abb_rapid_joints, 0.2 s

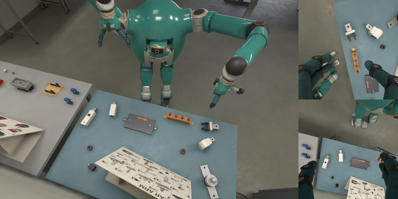R joints 28 147 21 117 -27 86 130, 284 -234 428, 1 0 -100, 0 100 0, 126, tips 0 -75 146, 12 74 147, -12 74 147. L joints 111 71 -79 88 -75 94 11, 526 260 282, 0 0 -100, 85 -52 0, 68, tips 0 43 146, 12 -42 147, -12 -42 147. Torso joints 445. Base. Camera 943 -59 967, -52 -1 -85, 1 100 -1
T_ROB_R: MoveAbsJ [27.8,146.6,21.5,117.1,-27.1,86.4,129.8], vmax, fine, tool0;
T_ROB_R: g_MoveTo 126.1;
T_ROB_R: Set_thumb [0.0,-74.9,145.6];
T_ROB_R: Set_index [11.5,73.6,146.7];
T_ROB_R: Set_middle [-11.5,73.6,146.7];
T_ROB_L: MoveAbsJ [111.4,70.7,-78.7,88.3,-74.6,94.2,11.1], vmax, fine, tool0;
T_ROB_L: g_MoveTo 68.4;
T_ROB_L: Set_thumb [0.0,43.3,145.8];
T_ROB_L: Set_index [11.5,-42.2,146.6];
T_ROB_L: Set_middle [-11.5,-42.2,146.6];
Set_torso [444.8];
Set_base [0.0,0.0,0.0];

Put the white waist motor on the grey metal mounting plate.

T_ROB_R: MoveAbsJ [27.1,146.9,21.6,116.6,-27.1,86.3,129.5], vmax, fine, tool0;
T_ROB_L: MoveAbsJ [111.3,70.3,-78.8,87.5,-74.7,94.3,10.8], vmax, fine, tool0;
T_ROB_L: g_MoveTo 71.2;
T_ROB_L: Set_thumb [0.0,44.7,145.6];
T_ROB_L: Set_index [11.5,-43.8,146.5];
T_ROB_L: Set_middle [-11.5,-43.8,146.5];
Set_base [38.8,7.8,-3.8];
